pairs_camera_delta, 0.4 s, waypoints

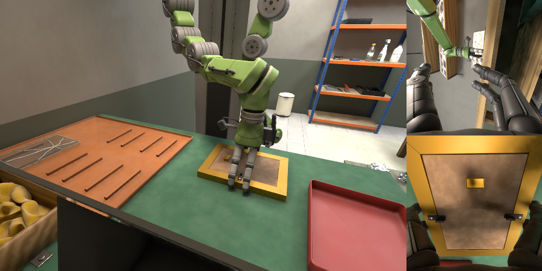R 122 94 563, -2 89 45, 38 -41 83, 126, tips 18 -94 133, 18 98 132, -18 98 132, -18 -96 133. L 246 6 787, -47 4 -88, -20 97 15, 73, tips 18 4 145, 18 -85 142, -18 -90 139, -18 2 145. Base. Camera 340, 2 -90 -45

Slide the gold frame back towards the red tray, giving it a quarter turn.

R: position x=-1 y=-11 z=-6 rotation rx=-0.3 ry=-0.8 rz=-0.2 thumb thumb_x=+0 thumb_y=-5 thumb_z=-5 index index_x=+0 index_y=+3 index_z=-2 middle middle_x=+0 middle_y=+3 middle_z=-2 ring ring_x=+0 ring_y=-4 ring_z=-3 | L: position x=+0 y=+0 z=+0 grip=-1 thumb thumb_x=+0 thumb_y=+0 thumb_z=+0 index index_x=+0 index_y=+0 index_z=+0 middle middle_x=+0 middle_y=-1 middle_z=+1 ring ring_x=+0 ring_y=-1 ring_z=-1 | base forward=+0 left=+0 turn_left=+0.0
